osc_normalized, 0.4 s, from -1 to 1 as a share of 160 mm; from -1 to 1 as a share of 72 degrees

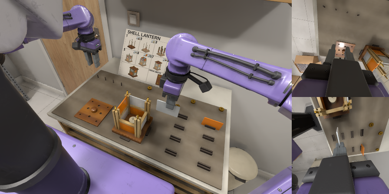R 400 -90 236, 0 -1 -100, 100 -2 0, 2. L 521 342 215, 0 0 -100, 0 -100 0, 32. Base. Camera 39 -136 626, 65 26 -71, 40 -92 3

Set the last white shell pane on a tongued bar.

[-0.188, 0.546, 0.114, 0.000, 0.000, 0.000, 1.00, 0.000, 0.000, 0.000, 0.000, 0.000, 0.000, 0.32, 0.000, 0.000, 0.000]
